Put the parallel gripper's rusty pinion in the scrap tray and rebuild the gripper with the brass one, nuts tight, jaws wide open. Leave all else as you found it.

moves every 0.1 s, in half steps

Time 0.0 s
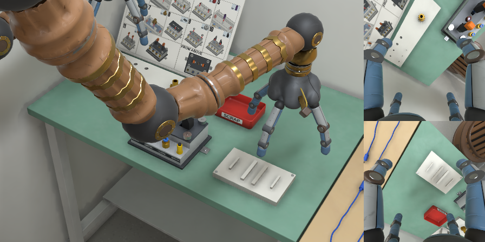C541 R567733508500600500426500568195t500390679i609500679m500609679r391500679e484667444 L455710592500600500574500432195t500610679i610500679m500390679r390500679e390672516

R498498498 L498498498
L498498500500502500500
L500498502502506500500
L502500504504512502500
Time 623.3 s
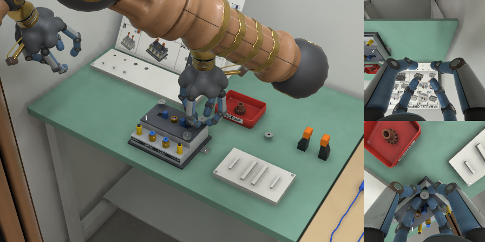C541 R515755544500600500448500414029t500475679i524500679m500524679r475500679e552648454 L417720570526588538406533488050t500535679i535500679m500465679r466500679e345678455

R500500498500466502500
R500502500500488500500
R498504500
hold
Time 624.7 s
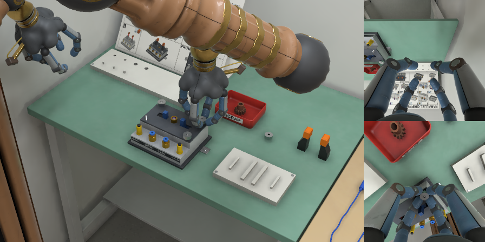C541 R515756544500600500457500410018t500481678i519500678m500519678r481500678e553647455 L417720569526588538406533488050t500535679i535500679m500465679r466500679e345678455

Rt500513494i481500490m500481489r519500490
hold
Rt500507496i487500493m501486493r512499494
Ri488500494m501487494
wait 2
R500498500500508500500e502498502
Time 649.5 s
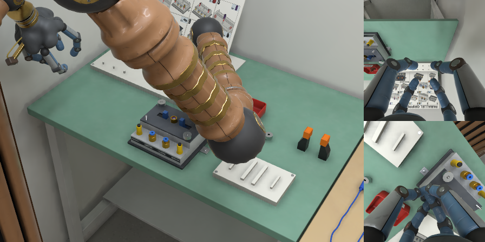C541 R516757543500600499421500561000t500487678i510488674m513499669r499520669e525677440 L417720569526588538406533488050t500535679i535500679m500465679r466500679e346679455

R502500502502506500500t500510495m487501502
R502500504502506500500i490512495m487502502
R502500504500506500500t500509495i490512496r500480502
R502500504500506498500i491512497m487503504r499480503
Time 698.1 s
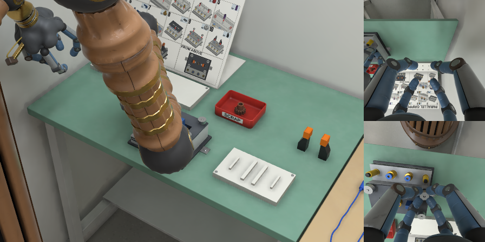C541 R476756548500600499479501598018t500481677i519500678m501518677r481500678e491690446 L417720570526588538406533488050t500535679i535500679m500465679r466500679e346679455

R498496498502602500500e468508495
R498496498500600500500e472506497
R500496498500598500500e478504500
R500498498500598498500e482502498
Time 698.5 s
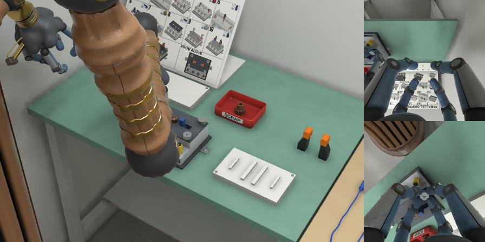C541 R476756548499600500554501584018t500481677i519500678m500518677r481500678e485691445 L417720570526588538406533488050t500535679i535500679m500465679r466500679e346679455

R498498498500598498500e484502499
R498496498502598500500e486502499
R500496498502596500500
R498498498500596500500
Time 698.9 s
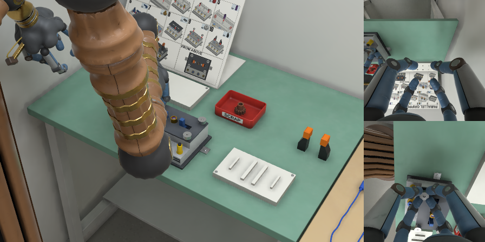C541 R476756548500600500594500534017t500481677i519500678m500518677r481500678e482692444 L417720570526588538406533488050t500535679i535500679m500465679r466500679e346679455

R498498498500598500500i485500491r515501491
R498498498500598498500
R498498498500596498500
R498498498502596500500
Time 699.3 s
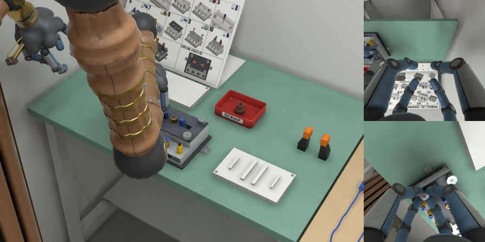C541 R476756548500600500588500453017t500481677i519500677m500518677r481500678e479692444 L417720570526588538406533488050t500535679i535500679m500465679r466500679e346679455

R498498498502596500500
R498498498500592500500
R498498498500578500500
R498498498500560500500
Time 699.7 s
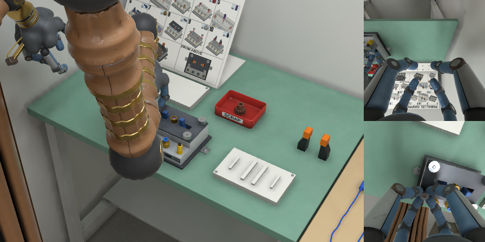C541 R476756548500600500539500408017t500481677i519500677m500518677r481500678e477692444 L417720570526588538406533488050t500535679i535500679m500465679r466500679e346679455

R498496498500536500500
hold
Ri487499493m497489494r514500493
Rt500506497i490499495m497492496r511500495
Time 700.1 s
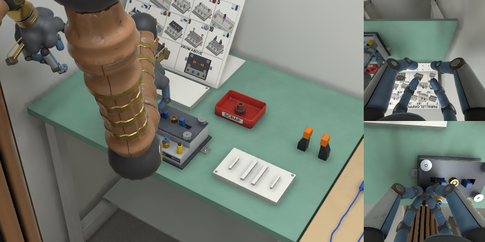C541 R476756548500600500524500403018t500481677i519500678m500519677r481500678e477692444 L417720570526588538406533488050t500535679i535500679m500465679r466500679e346679455

Rm498492496r510500495
Rt500503499i496500498m499496499r504500498
Rt500500499i500500499m500500499r500500499
Rt500499500i501500500m500501500r499500500
Rt500498499i501500499m500501499r498500499
Rt500498500m499501500
Rt500499500r499500500
R500496498
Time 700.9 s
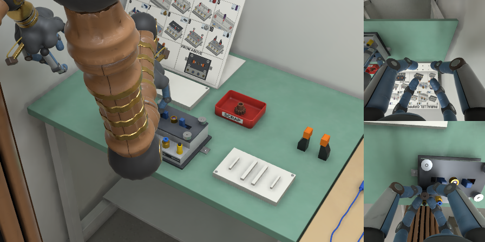C541 R475756548500600500524500403023t500478678i522500677m500521678r478500678e477692444 L417720570526588538406533488050t500535679i535500679m500465679r466500679e346679455

R500494498
R500492498
R500494498
R500496498500482500500
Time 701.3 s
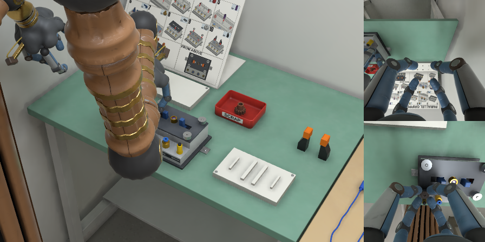C541 R476755548500600500526500403023t500478678i522500677m500521678r478500678e477692444 L417720570526588538406533488050t500535679i535500679m500465679r466500679e346679455

R500498496500460500500
R500498496500436500500e510500499
R500498498500416500500i500500501m500501500r499500500e512500499
R500498498500406500500e510498501
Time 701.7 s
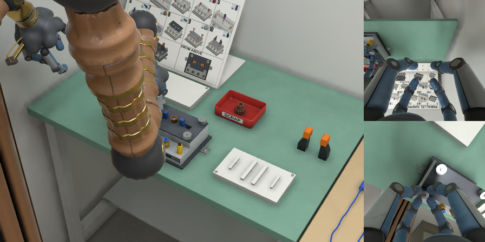C541 R476754548500600500572500430024t500478678i522500678m500522678r478500678e478692444 L417720570526588538406533488050t500535679i535500679m500465679r466500679e346679455

R500500498500402500500t500499500i501500500e510498501
R500500498500402500500i501500500m500501500r499500500e510498501
R500498498500404500500t500498501i502500501m500502501r498500501e510500501
R500498498500404500500t500498501i502500501e512498501
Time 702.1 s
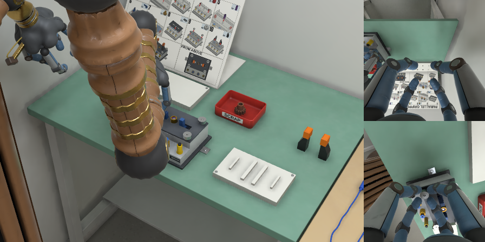C541 R476755548500600500600500497027t500477678i523500678m500523678r476500678e480692444 L417720570526588538406533488050t500535679i535500679m500465679r466500679e346679455

R500498498500402500500e512498501
R500498496500402502500e514498501
R500498496500404502500m500501500e516498501
R500498498500404500500e518496504
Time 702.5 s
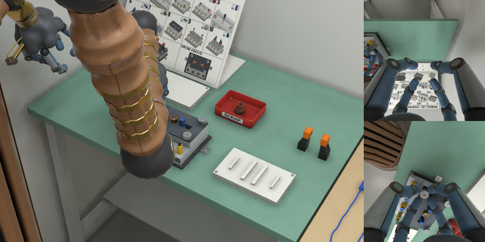C541 R476754548500600500575500566029t500476678i524500679m500524679r476500679e483692444 L417720570527588538406533488050t500535679i535500679m500465679r466500679e346679455

R498500498500404500500e518496504
R500500498500402500500e522496504
R500500498500400500500e526494504
R500498498500400500500e530492505
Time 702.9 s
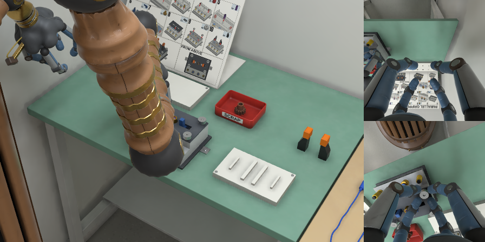C541 R476755548500600500509500600029t500476679i524500679m500525679r476500679e487691445 L417720570527588538406533488050t500535679i535500679m500465679r466500679e346679455

R498498498500398500500e534492505
R500498498500398500500e541490508
R500500496500398500500e547486510
R500498498500398500500e555482513
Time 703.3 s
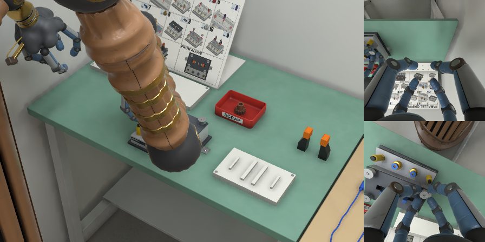C541 R476755548501600500435500576029t500476679i524500679m500525679r476500679e496689446 L417720570527588538406533488050t500535679i535500679m500465679r466500679e346679455

R500498498500400500500e561476518
R500498498498400502500
R500498498498398502500
R500498498500398502500
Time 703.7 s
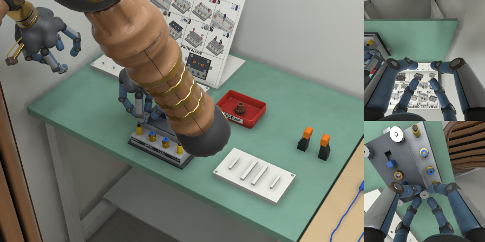C541 R476755548500600500402501518029t500476679i524500679m500525679r476500679e510682450 L417720570526588538406533488050t500535679i535500679m500465679r466500679e346679455

R500498498500398502500
R500498498500398502500
R498498498500400502500
R498498498500400502500
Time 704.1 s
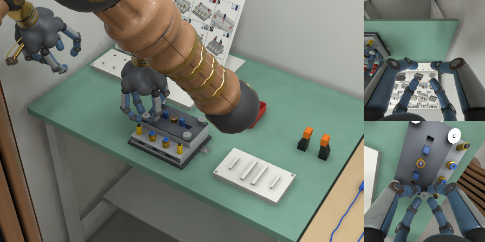C541 R476755548501600500423500436029t500476679i524500679m500525679r476500679e524673457 L417720570526588538406533488050t500535679i535500679m500465679r466500679e346678455

R498496500500398502500
R500496500500404502500
R500498498500424502500
R500498498500450502500
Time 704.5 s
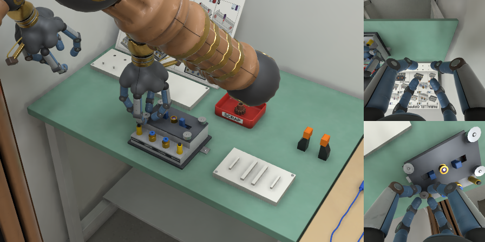C541 R476755548501600500473500404029t500476679i524500679m500525679r476500679e534662465 L417720570526588538406533488050t500535679i535500679m500465679r466500679e345678455

R498500498502476500500
R498504498
R500504498500500500500
R500502498
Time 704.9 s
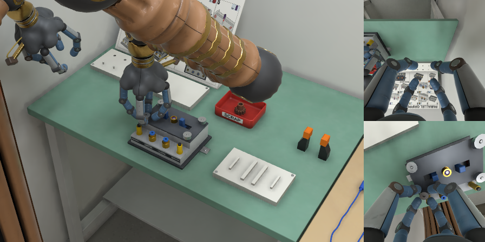C541 R476756548501600500484500401029t500476679i524500679m500525679r476500679e535661466 L417720569526588538406533488050t500535679i535500679m500465679r466500679e345678455

hold
hold
Ri499500500m500499500r501500500
Rt500504500i495500500m500495500r505500500
hold
